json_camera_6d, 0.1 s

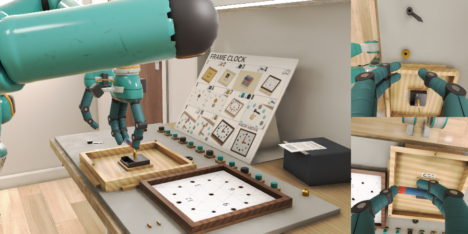R -105 50 838, 1 98 22, -62 -17 77, 38, tips 0 -28 146, 12 21 146, -12 32 147. L -195 12 1004, 0 98 21, 89 -10 45, 31, tips 0 24 145, 12 -24 147, -12 -24 147. Base. Camera 337, -1 -97 -22
{"right": {"position": [-0.105, 0.050, 0.838], "rotation": [-0.788, 0.141, -0.599, -0.616, -0.166, 0.770], "gripper": 0.038, "thumb": [0.000, -0.028, 0.146], "index": [0.012, 0.021, 0.146], "middle": [-0.012, 0.032, 0.147]}, "left": {"position": [-0.195, 0.012, 1.004], "rotation": [-0.463, -0.191, 0.865, 0.886, -0.097, 0.453], "gripper": 0.031, "thumb": [0.000, 0.024, 0.145], "index": [0.012, -0.024, 0.147], "middle": [-0.012, -0.024, 0.147]}, "base": [0.000, 0.000, 0.000]}

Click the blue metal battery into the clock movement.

{"right": {"position": [-0.116, 0.054, 0.882], "rotation": [-0.787, 0.148, -0.599, -0.617, -0.171, 0.768], "gripper": 0.023, "thumb": [0.000, -0.022, 0.144], "index": [0.012, 0.022, 0.146], "middle": [-0.012, 0.022, 0.145]}, "left": {"position": [-0.195, 0.011, 1.004], "rotation": [-0.463, -0.190, 0.866, 0.886, -0.098, 0.452], "gripper": 0.031, "thumb": [0.000, 0.025, 0.145], "index": [0.012, -0.024, 0.147], "middle": [-0.012, -0.023, 0.147]}, "base": [0.000, 0.000, 0.000]}
